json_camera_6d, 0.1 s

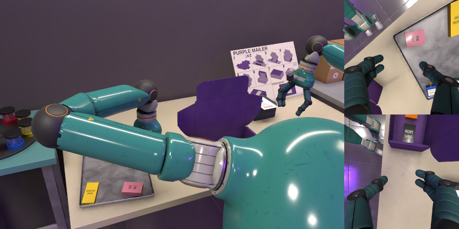R 443 -27 1125, -23 89 39, -51 -45 73, 60, tips 0 -39 145, 12 37 146, -12 38 147. L -76 139 980, 0 87 49, -95 -15 28, 77, tips 0 47 146, 12 -47 147, -12 -47 147. Base. Camera 713, -1 -88 -48
{"right": {"position": [0.443, -0.027, 1.125], "rotation": [-0.826, 0.029, -0.563, -0.514, -0.450, 0.731], "gripper": 0.060, "thumb": [0.000, -0.039, 0.145], "index": [0.012, 0.037, 0.146], "middle": [-0.012, 0.038, 0.147]}, "left": {"position": [-0.076, 0.139, 0.980], "rotation": [-0.318, 0.464, -0.827, -0.948, -0.152, 0.279], "gripper": 0.077, "thumb": [0.000, 0.047, 0.146], "index": [0.012, -0.047, 0.147], "middle": [-0.012, -0.047, 0.147]}, "base": [0.000, 0.000, 0.000]}

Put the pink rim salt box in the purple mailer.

{"right": {"position": [0.444, -0.027, 1.125], "rotation": [-0.826, 0.031, -0.562, -0.514, -0.449, 0.731], "gripper": 0.060, "thumb": [0.000, -0.040, 0.145], "index": [0.012, 0.037, 0.147], "middle": [-0.012, 0.038, 0.147]}, "left": {"position": [-0.124, 0.169, 0.968], "rotation": [-0.121, 0.476, -0.871, -0.993, -0.057, 0.107], "gripper": 0.079, "thumb": [0.000, 0.048, 0.146], "index": [0.012, -0.047, 0.147], "middle": [-0.012, -0.047, 0.147]}, "base": [0.000, 0.000, 0.000]}
